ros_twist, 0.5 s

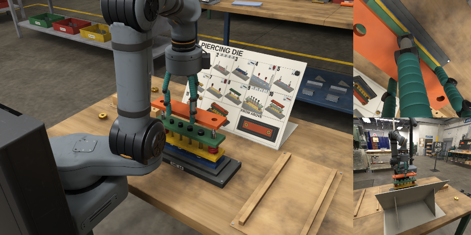R 396 -95 187, 0 0 -100, -100 3 0, 82. Base. Camera -294 -560 686, 69 50 -53, 57 -82 -3

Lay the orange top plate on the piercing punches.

twist: {linear: {x: 0.002, y: -0.001, z: -0.018}, angular: {x: 0.00, y: -0.01, z: -0.02}}
gripper: {position: 0.070}
cmd_vel: {linear: {x: 0.000, y: 0.000}, angular: {z: 0.000}}
